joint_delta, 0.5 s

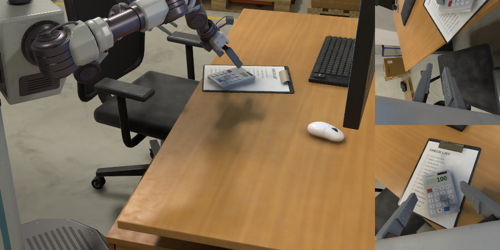R joints 102 -4 -118 57 -55 -8 -27, 749 12 94, 61 1 -80, 2 -100 1, 104. L joints 37 10 -14 115 35 -104 -109, 643 223 148, 74 -2 -67, -67 1 -74, 24. Torso joints 570. Camera -318 -1574 913, 43 76 -50, 87 -49 0

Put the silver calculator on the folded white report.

R602621574848375425684500 L501500500499500499501500
